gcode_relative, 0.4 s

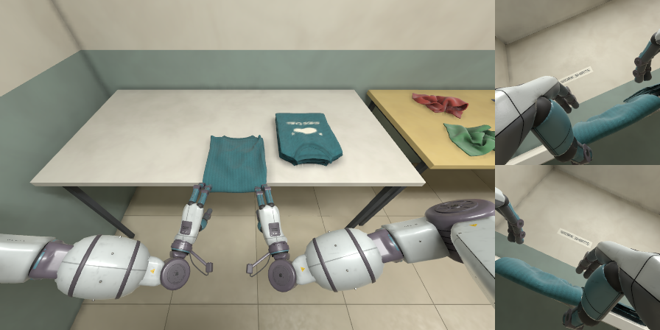R 551 -45 822, 86 19 -47, 48 0 88, 82, tips 21 7 153, 30 110 155, 6 109 154. L 554 150 828, 86 -21 -46, -47 0 -88, 84, tips 22 -6 153, 30 -111 155, 6 -110 155. Base. Head 0 49. Camera 190 0 1448, 66 0 -75, 0 -100 0

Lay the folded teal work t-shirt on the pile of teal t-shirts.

T1 G91 G1 X33.4 Y-0.4 Z-19.6 A0.0 B-8.2 C0.1 S78.5
T1 M100 (thumb) -0.1 1.9 0.0
T1 M100 (index) 0.0 -1.0 0.0
T1 M100 (middle) 0.0 -1.2 0.0
T2 G91 G1 X33.1 Y-0.6 Z-19.5 A-0.1 B-8.2 C0.2 S78.3
T2 M100 (thumb) -0.1 -5.2 0.0
T2 M100 (index) 0.0 1.4 0.0
T2 M100 (middle) 0.2 1.0 0.0
